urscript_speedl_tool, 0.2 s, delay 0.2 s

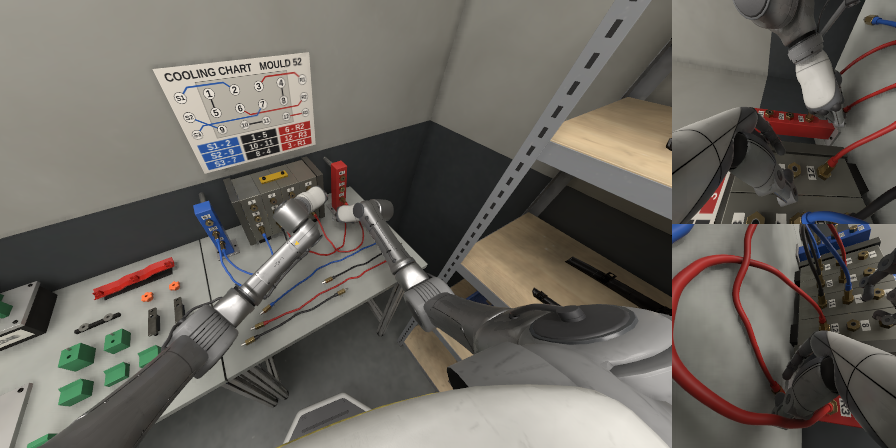R 39 694 686, -2 76 64, -100 -3 1, 10, tips 17 32 122, 18 70 124, 7 47 80, -11 44 71. L -90 555 637, -28 67 68, -78 25 -57, 11, tips 17 -31 122, 18 -71 123, 7 -47 80, -11 -44 71. Base. Camera 713, 0 73 69, 100 0 0

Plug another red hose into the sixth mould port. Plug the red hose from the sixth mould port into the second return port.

speedl(in_tool([0.017, -0.003, 0.018, 0.00, 0.00, 0.00]), a=5) # right
rq_move(229) # right
set_thumb([0.000, 0.000, 0.000]) # right
set_index([0.000, 0.000, 0.000]) # right
set_middle([0.000, 0.000, 0.000]) # right
set_ring([0.000, 0.000, 0.000]) # right
speedl(in_tool([0.000, 0.000, 0.000, 0.00, 0.00, 0.00]), a=5) # left
rq_move(228) # left
set_thumb([0.000, 0.000, 0.000]) # left
set_index([0.000, 0.000, 0.000]) # left
set_middle([0.000, 0.000, 0.000]) # left
set_ring([0.000, 0.000, 0.000]) # left
set_base([0.000, 0.000, 0.00])
